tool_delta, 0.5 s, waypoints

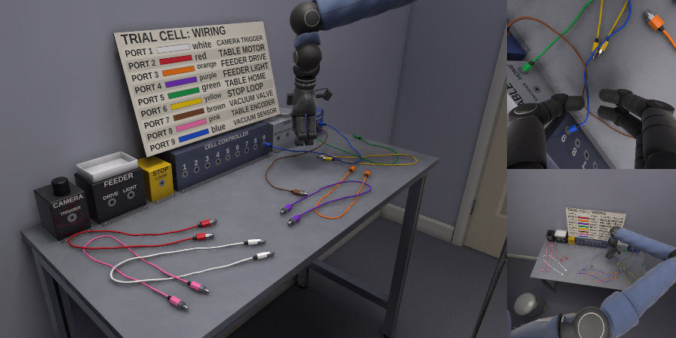R 147 428 1172, -1 98 19, 15 19 -97, 20, tips 0 -22 159, 15 20 160, -15 21 160. Camera 505, 0 41 91, 100 0 0

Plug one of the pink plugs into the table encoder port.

R424619475496488435500t500499500i500500500m500500500
